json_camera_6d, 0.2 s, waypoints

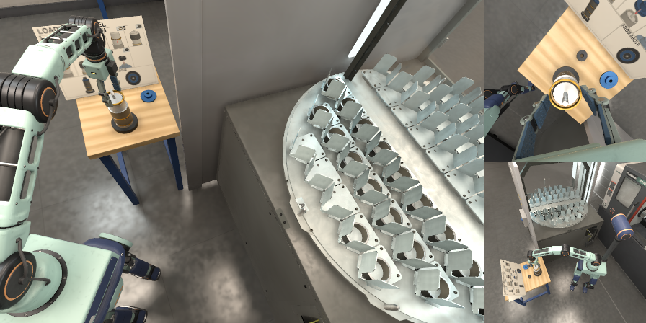R -507 -262 1016, -14 47 87, 13 -86 49, 74. Base. Camera 1032, 14 -46 -88
{"arm": {"position": [-0.507, -0.262, 1.016], "rotation": [-0.981, -0.184, -0.059, 0.133, -0.863, 0.488], "gripper": 0.074}, "base": [0.000, 0.000, 0.000]}

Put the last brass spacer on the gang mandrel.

{"arm": {"position": [-0.508, -0.256, 1.027], "rotation": [-0.981, -0.184, -0.058, 0.134, -0.863, 0.488], "gripper": 0.065}, "base": [0.000, 0.000, 0.000]}
